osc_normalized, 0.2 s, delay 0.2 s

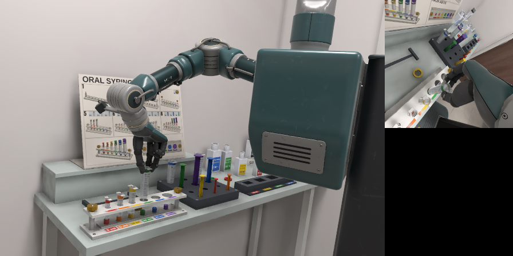R 458 -53 156, -10 1 -99, 3 -100 -1, 16, tips 15 29 124, 24 60 126, 6 59 125, -10 42 56, -22 42 51. Base. Camera -87 645 411, 50 -85 -15, -85 -52 10

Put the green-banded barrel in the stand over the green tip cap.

[-0.002, 0.002, -0.028, 0.000, 0.000, 0.000, 0.99, 0.000, 0.000, 0.000, 0.000, 0.000, 0.000, 0.007, 0.009, 0.002, 0.003, 0.009, -0.005, 0.000, 0.000, 0.000, 0.000, 0.000, 0.000]
